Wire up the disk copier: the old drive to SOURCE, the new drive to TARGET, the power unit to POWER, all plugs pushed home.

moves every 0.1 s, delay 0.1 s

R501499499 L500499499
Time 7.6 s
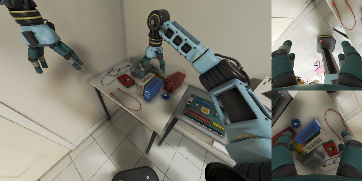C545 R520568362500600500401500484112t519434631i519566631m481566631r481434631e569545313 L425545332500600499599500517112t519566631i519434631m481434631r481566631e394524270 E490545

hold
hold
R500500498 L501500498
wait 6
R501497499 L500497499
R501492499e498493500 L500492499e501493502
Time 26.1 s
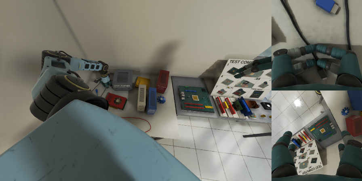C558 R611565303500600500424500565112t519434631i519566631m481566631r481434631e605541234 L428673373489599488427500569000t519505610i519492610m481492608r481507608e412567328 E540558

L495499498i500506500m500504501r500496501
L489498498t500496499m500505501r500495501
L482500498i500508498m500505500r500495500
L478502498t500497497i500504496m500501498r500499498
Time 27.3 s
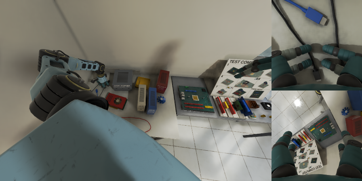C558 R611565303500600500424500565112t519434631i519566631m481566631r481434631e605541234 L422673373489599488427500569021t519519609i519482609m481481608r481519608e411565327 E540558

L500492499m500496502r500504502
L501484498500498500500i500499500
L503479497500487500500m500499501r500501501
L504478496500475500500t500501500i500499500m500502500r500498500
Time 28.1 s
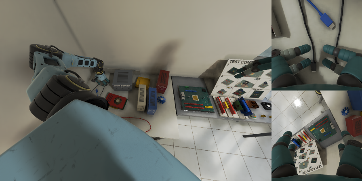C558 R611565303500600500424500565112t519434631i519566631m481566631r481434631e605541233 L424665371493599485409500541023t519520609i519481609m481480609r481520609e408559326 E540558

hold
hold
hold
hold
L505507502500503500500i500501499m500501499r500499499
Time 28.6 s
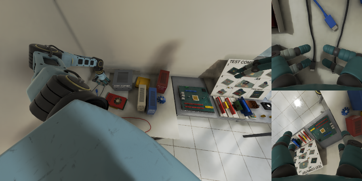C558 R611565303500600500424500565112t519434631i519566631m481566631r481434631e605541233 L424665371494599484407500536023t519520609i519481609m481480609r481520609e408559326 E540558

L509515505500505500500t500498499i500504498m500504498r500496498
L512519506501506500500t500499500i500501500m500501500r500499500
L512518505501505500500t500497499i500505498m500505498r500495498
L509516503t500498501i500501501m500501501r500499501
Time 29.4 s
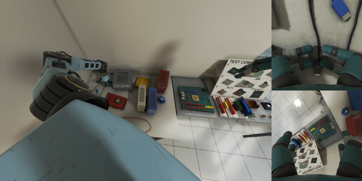C558 R611565303500600500424500565112t519434631i519566631m481566631r481434631e605541233 L428673373493599485409500542015t519516608i519485608m481485608r481515608e413568327 E540558

hold
Lm500498502r500502502
Lt500495500i500505501m500504502r500497502
Li500505500m500504501r500496501
Lt500495500i500505500m500504501r500496501
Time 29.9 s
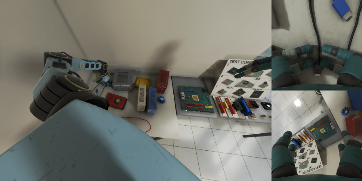C558 R611565303500600500424500565112t519434631i519566631m481566631r481434631e605541234 L428673374493599486409500542013t519515609i519486609m481486608r481514608e413568328 E540558

Lt500495500i500505500m500504501r500496501
Lt500495500i500505500m500504501r500496501
Lt500495500i500505500m500504501r500496501
Lt500495500i500505500m500504501r500496501
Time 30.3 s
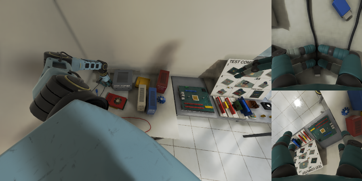C558 R611565303500600500424500565112t519434631i519566631m481566631r481434631e605541234 L428673374493599486409500542001t519508609i519492609m481491608r481509608e413568328 E540558

Lt500498498i500503498m500502499r500498499
Lt500497498i500505497m500504498r500496498
L500499499m500505498r500495498
L500498499t500497498
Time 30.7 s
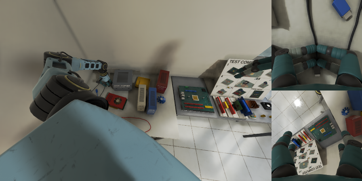C558 R611565303500600500424500565112t519434631i519566631m481566631r481434631e605541234 L428673374493599486409500542000t519506609i519494609m481492608r481508608e413568328 E540558

L499497499m500504498
L499497499
L499497499r500496497
L500496499
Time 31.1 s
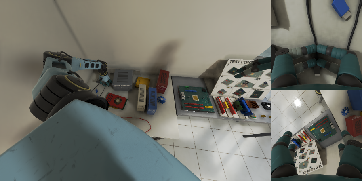C558 R611565303500600500424500565112t519434631i519566631m481566631r481434631e605541233 L428673374493599485409500542000t519506609i519494609m481493609r481507609e413568328 E540558

L500496499
L500490499i500504497m500504498
L500480498i500505496m500504497r500496497
L500471498t500496498i500506496m500505497r500495497
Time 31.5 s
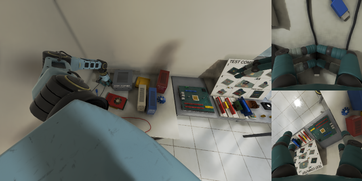C558 R611565303500600500424500565112t519434631i519566631m481566631r481434631e605541233 L428671374493599485409500542000t519506609i519494609m481494608r481507608e412566327 E540558

L500466498t500496497i500506496m500505496r500495496
L500471498i500507496m500506496r500494496
L500480498t500495496i500507495m500507495r500493495
Li500508494
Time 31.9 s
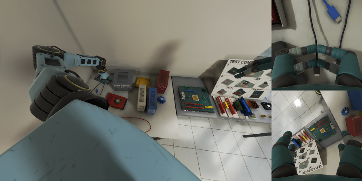C558 R611565303500600500424500565112t519434631i519566631m481566631r481434631e605541233 L428662374493599486409500542000t519506609i519494609m481494608r481506608e409559326 E540558

Lm500508494r500492494
Lt500494496i500509494
L500499499i500509493m500509493r500491493
Lt500494495i500510492
L500493498t500493495m500510492r500490492
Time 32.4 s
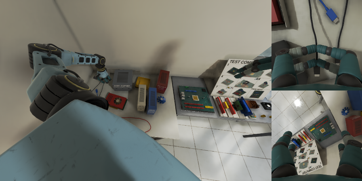C558 R611565303500600500424500565112t519434631i519566631m481566631r481434631e605541233 L428660374493599485409500542000t519505608i519495609m481494608r481506608e409559326 E540558

L500483498499498500500i500511491r500489491
L500466498499496500500t500493494m500511491
L501448499499494501500t500492494i500512490r500488490
L505439492498492501500m500512490
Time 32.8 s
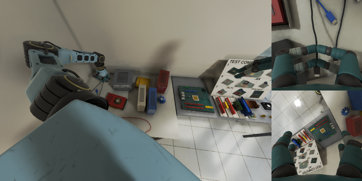C558 R611565303500600500424500565112t519434631i519566631m481566631r481434631e605541233 L428652373493599484408500539000t519505608i519495608m481494608r481506608e407554325 E540558

L511439481498490501500t500492493i500513489m500513489r500487489e485465485
L519453465497489501500t500491493e486466482
L527472450497490500500i500514488m500514488r500486488e488472483
L534487439496490500500
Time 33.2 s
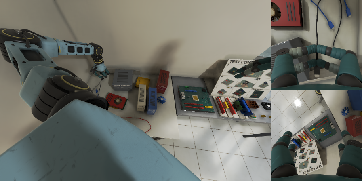C558 R611565303500600500424500565112t519434631i519566631m481566631r481434631e605541233 L433637366494598483404499530000t519505608i519495608m481494608r481506609e402542320 E540558

L539495435496490500500t500491492i500515487m500514487r500485487
L541498434496490500500t500490492i500515486m500515486r500485486
L542501434497490500500
L540508437497490500500t500490491i500516485m500516485r500484485
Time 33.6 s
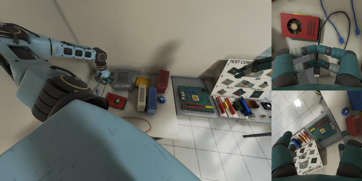C558 R611565303500600500424500565112t519434631i519566631m481566631r481434631e605541233 L443636349495598480402499521000t519505608i519495608m481494608r481506609e401538318 E540558

L535520442497490500500t500489491r500483485
L526536454497489499500i500516484m500516484r500483484
L516551469497490499500
L507554487497491499500
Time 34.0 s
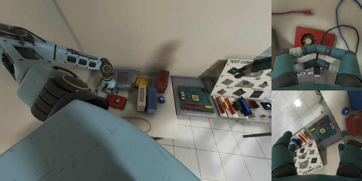C558 R611565303500600500424500565112t519434631i519566631m481566631r481434631e605541234 L454645332497597476400500509000t519505608i519495608m481494608r481506609e402543321 E540558

L502547501
L500534511499496500500
L500522517
L500513516
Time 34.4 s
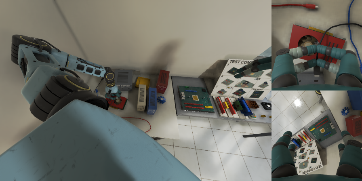C558 R611565303500600500424500565112t519434631i519566631m481566631r481434631e605541233 L455658333499596474400500503000t519505608i519495608m481494608r481506609e405552324 E540558

hold
hold
hold
hold
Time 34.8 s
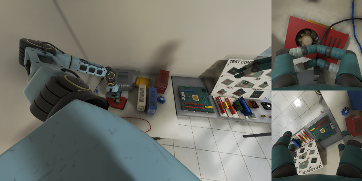C558 R611565303500600500424500565112t519434631i519566631m481566631r481434631e605541233 L455659336499597474400500503000t519505608i519495608m481494608r481506609e406554325 E540558

hold
L501500502
L502501506
L503501509
L503501510
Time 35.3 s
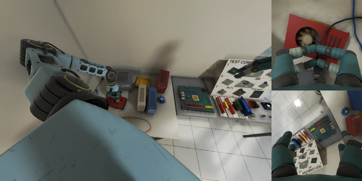C558 R611565303500600500424500565112t519434631i519566631m481566631r481434631e605541233 L455660338499597474400500503000t519505608i519495608m481494608r481506609e407555325 E540558

L503502508
L503502506
hold
hold
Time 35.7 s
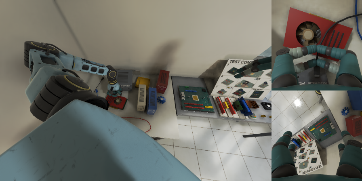C558 R611565303500600500424500565112t519434631i519566631m481566631r481434631e605541233 L456661340499597474400500503000t519505608i519495608m481494608r481506609e407557326 E540558

hold
hold
L500501500
L500502501
L500503503
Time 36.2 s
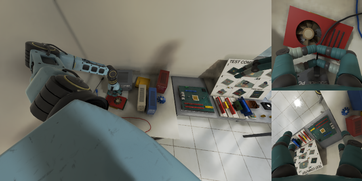C558 R611565303500600500424500565112t519434631i519566631m481566631r481434631e605541233 L456661341499597474400500503000t519505608i519495608m481494608r481506609e408557326 E540558

L500503504
L500501506
L499499508
L500498509
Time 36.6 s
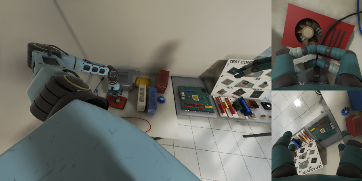C558 R611565303500600500424500565112t519434631i519566631m481566631r481434631e605541234 L456662342499596474400500503000t519505608i519495608m481494608r481506609e408559327 E540558

hold
hold
hold
hold
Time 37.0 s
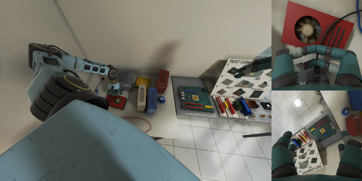C558 R611565303500600500424500564112t519434631i519566631m481566631r481434631e605541234 L456662343499597474400500503000t519505608i519495608m481494608r481506609e408559327 E540558

hold
L499499501501501500500
L498499499
L497498498501502500500
L497497497500502500500
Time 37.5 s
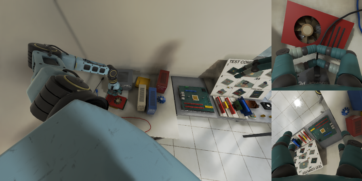C558 R611565303500600500424500565112t519434631i519566631m481566631r481434631e605541234 L456662343499597475400500504000t519505608i519495608m481494608r481506609e408558326 E540558

hold
hold
L499499497
hold
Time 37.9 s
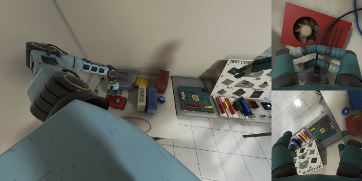C558 R611565303500600500424500565112t519434631i519566631m481566631r481434631e605541233 L455661342498597474400500505000t519505608i519495608m481494608r481506609e408558326 E540558

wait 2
L500498499
L499498500
L499498501
L500499502
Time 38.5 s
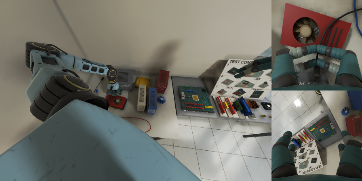C558 R611565303500600500424500565112t519434631i519566631m481566631r481434631e605541233 L455661342498597474400500505000t519505608i519495608m481494608r481506609e408557326 E540558

L500499502
L500500502
L500499503
L500499504
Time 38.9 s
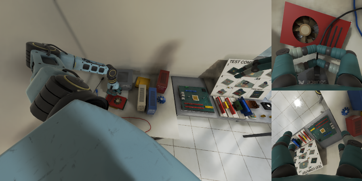C558 R611565303500600500424500565112t519434631i519566631m481566631r481434631e605541233 L455661343498597474400500505000t519505608i519495608m481494608r481506609e408558326 E540558

hold
hold
hold
L499499505
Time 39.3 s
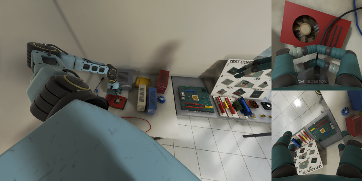C558 R611565303500600500424500565112t519434631i519566631m481566631r481434631e605541234 L455661344498597474400500505000t519505608i519495608m481494608r481506609e408558326 E540558

L499500507501501500500
L499500511
L499500513501502499500
L499500515
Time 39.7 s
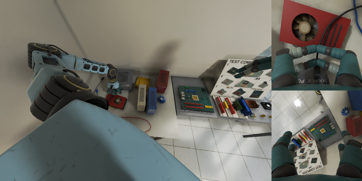C558 R611565303500600500424500565112t519434631i519566631m481566631r481434631e605541234 L455661346498597474400500506000t519505608i519495608m481494608r481506609e408559327 E540558

L499499515500502500500
L499499515
L500499516
L501500516501502500500
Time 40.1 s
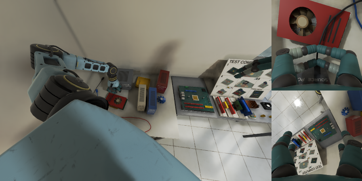C558 R611565303500600500424500565112t519434631i519566631m481566631r481434631e605541234 L454661349498597474400500508000t519505608i519495608m481494608r481506609e410560328 E540558

L502500515
L503500513r500483483
L502499512
L501499511500502500500
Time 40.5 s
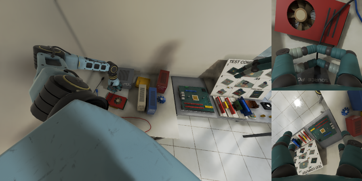C558 R611565303500600500424500565112t519434631i519566631m481566631r481434631e605541234 L454662353497597474400500509000t519505608i519495608m481494608r481506609e411562328 E540558

L500498510
L500498508
hold
hold
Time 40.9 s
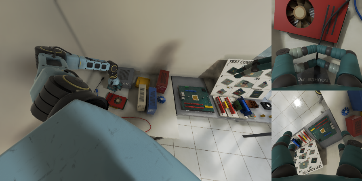C558 R611565303500600500424500565112t519434631i519566631m481566631r481434631e605541235 L454661354497596474401499511000t519505608i519495608m481494608r481506609e411562329 E540558

hold
L501499508501500499500
L501499509
L501499510
L501499510m500517484
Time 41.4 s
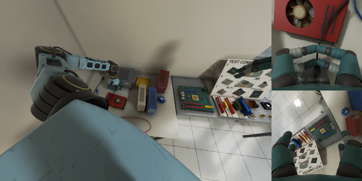C558 R611565303500600500424500565112t519434631i519566631m481566631r481434631e605541235 L454662354497597474401500511000t519505608i519495608m481494609r481506609e411562329 E540558

L501499510
Li500517485
L501499509m500517483
hold
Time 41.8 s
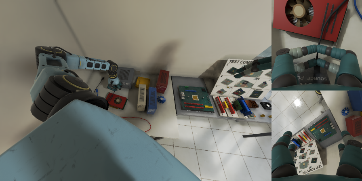C558 R611565304500600500424500565112t519434631i519566631m481566631r481434631e605541235 L454661355497597474401500511000t519505608i519495608m481494609r481506610e411562329 E540558

hold
L503499508i500517484
L504499508
L506498508
L508498508
L509498508
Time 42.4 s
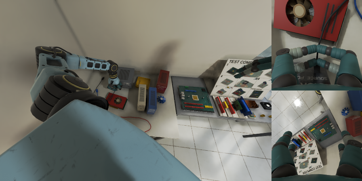C558 R611565303500600500424500565112t519434631i519566631m481566631r481434631e606541235 L455661355497597474401500511000t519505608i519495608m481494610r481507610e412563329 E540558

L508498508
hold
Lr500482481
L501499509
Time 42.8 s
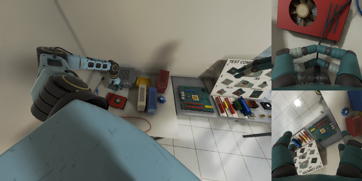C558 R611565303500600500424500565112t519434631i519566631m481566631r481434631e606541235 L456661355497597474401500511000t519505608i519495608m481495610r481507610e412563329 E540558

L499499509
hold
hold
hold
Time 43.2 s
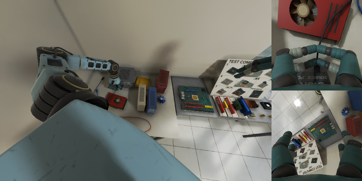C558 R611565304500600500424500565112t519434631i519566631m481566631r481434631e605541235 L456661355497597474401500511000t519505608i519495608m481494610r481507610e411563330 E540558

hold
Lm500517482
L499499507
L499499503
L499500499i500516485r500482482
L499500498t500494494i500510490m500511488r500488487
Lt500505499i500497497m500498495r500501495
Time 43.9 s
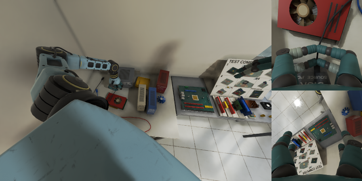C558 R611565303500600500424500565112t519434631i519566631m481566631r481434631e605541234 L456661354497597475401500511000t519505608i519495608m481494610r481507610e411562328 E540558

L499499498t500513501i500488501m500488499r500511499
Li500487501m500487500r500513500
Lt500508502i500490502m500489502r500513502
Lm500495501r500506501
